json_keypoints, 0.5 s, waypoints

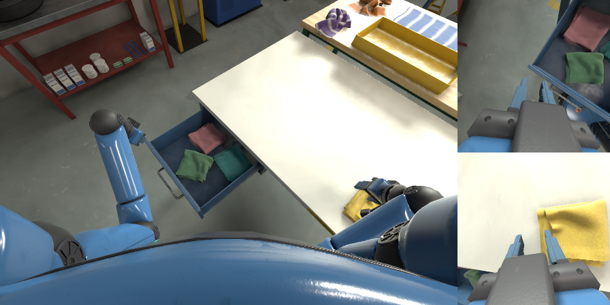R 306 -455 876, 40 -9 -91, -67 -70 -23, 45. L 511 336 891, 39 6 -92, -45 -86 -25, 28. Base. Head 0 62. Camera 95 0 1544, 47 0 -88, 0 -100 0
{"right": {"points": [257.5, -444.7, 985.2, 328.2, -432.1, 883.6, 284.0, -478.0, 868.3]}, "left": {"points": [464.2, 328.8, 1001.2, 500.3, 315.6, 885.1, 521.7, 356.5, 896.8]}, "base": [0.0, 0.0, 0.000], "head": [0.000, 1.078]}

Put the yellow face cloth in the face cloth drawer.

{"right": {"points": [171.7, -519.7, 966.7, 233.9, -504.5, 860.0, 188.5, -550.8, 847.3]}, "base": [-0.1, 0.1, 0.000]}
